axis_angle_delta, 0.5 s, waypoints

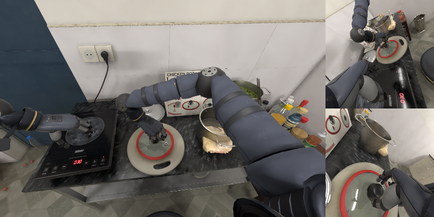R 469 -96 74, 0 0 -100, -57 -82 0, 49, tips 15 15 124, 24 79 125, 6 78 125, -10 40 66, -22 39 59. L 471 200 173, 0 0 -100, -26 96 0, 60, tips 15 -10 125, 21 -84 125, 4 -84 125, -12 -85 122, -27 -87 109. Base. Head -18 43. Camera 129 -25 576, 69 -23 -68, -31 -95 0

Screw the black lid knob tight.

right position: 0.0 0.0 0.0; rotation: -0.04 -0.02 -1.00 1.4; gripper: 2.7; thumb: 0.0 1.2 0.0; index: 0.0 -1.2 0.0; middle: 0.0 -1.1 0.0; ring: 0.0 0.0 0.0; little: 0.0 0.0 0.0
left position: 0.1 0.0 0.1; thumb: 0.0 0.0 0.0; middle: 0.0 0.0 0.0; ring: 0.0 0.0 0.0; little: 0.0 0.0 0.0
base: 0.0 0.0 0.0
